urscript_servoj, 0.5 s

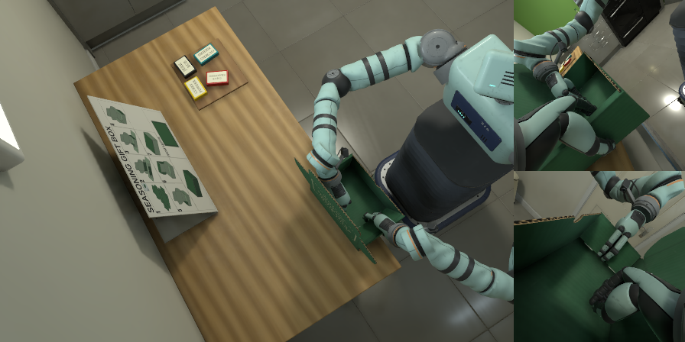R joints 81 38 -46 82 119 -89 -9, 569 -23 892, 0 1 -100, 4 100 1, 0, tips 9 38 101, 17 39 102, 3 43 103. L joints 76 57 -44 104 119 -87 3, 520 109 911, 3 5 -100, -18 98 4, 51, tips 13 -20 105, 18 -82 105, 4 -85 106. Torso joints 152. Base. Camera 869 200 2190, -10 -33 -94, -86 51 -9
servoj([1.4199, 0.6698, -0.8057, 1.4241, 2.0799, -1.5532, -0.1506]) # right
rq_move(255) # right
set_thumb([0.009, 0.038, 0.101]) # right
set_index([0.017, 0.039, 0.102]) # right
set_middle([0.003, 0.043, 0.103]) # right
servoj([1.3194, 1.0019, -0.7700, 1.8179, 2.0812, -1.5121, 0.0593]) # left
rq_move(93) # left
set_thumb([0.013, -0.020, 0.105]) # left
set_index([0.018, -0.082, 0.105]) # left
set_middle([0.004, -0.085, 0.106]) # left
set_torso([0.152])
set_base([0.000, 0.000, 0.0000])

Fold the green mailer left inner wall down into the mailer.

servoj([1.4033, 0.6648, -0.8086, 1.4176, 2.0705, -1.5470, -0.1655]) # right
set_thumb([0.013, 0.040, 0.100]) # right
set_index([0.017, 0.040, 0.102]) # right
set_middle([0.004, 0.044, 0.104]) # right
servoj([1.3252, 0.9946, -0.7743, 1.8112, 2.0795, -1.5141, 0.0626]) # left
rq_move(255) # left
set_thumb([0.019, -0.071, 0.077]) # left
set_index([0.017, -0.045, 0.100]) # left
set_middle([0.004, -0.060, 0.102]) # left
set_base([0.000, 0.000, -0.0001])
